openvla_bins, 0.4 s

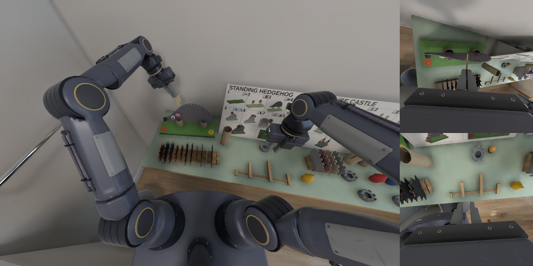R 282 62 516, 0 58 81, 98 16 -11, 16. L -129 -191 659, 42 55 72, 90 -18 -39, 2. Base. Head 0 54. Camera 682, 0 -58 -81

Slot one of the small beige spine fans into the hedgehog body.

128 128 128 128 128 128 38 132 132 141 128 129 127 1 128 128 128 128 128
